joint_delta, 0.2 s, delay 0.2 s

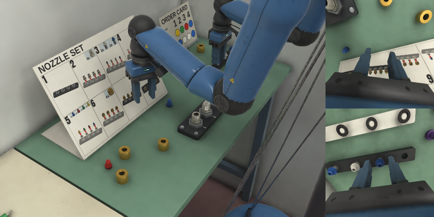R joints 15 3 90 0 -93 -14, 443 -311 42, -1 0 -100, 1 100 0, 40. L joints -10 7 100 0 -107 -18, 466 144 123, 0 0 -100, 47 88 0, 40. Torso joints 831. Base. Camera -109 891 812, 44 -65 -62, -82 -57 1

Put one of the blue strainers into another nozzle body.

R500501499501500498468 B500500500
